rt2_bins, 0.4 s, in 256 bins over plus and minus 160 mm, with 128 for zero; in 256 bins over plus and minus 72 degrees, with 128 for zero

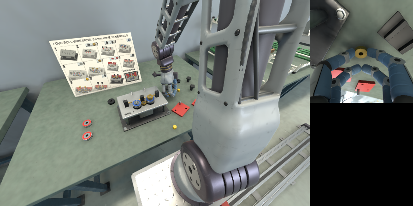R 690 -115 27, -20 -18 -96, 65 -76 1, 20, tips 18 -18 146, 18 18 146, -18 8 142, -18 -8 142. Base. Head -24 48. Camera 316 158 443, 61 -27 -74, -41 -91 0

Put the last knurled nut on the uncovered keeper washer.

0 125 139 175 142 127 174 244 127 129 127 128 126 127 128 126 127 128 130 127 128 128 128 128 128
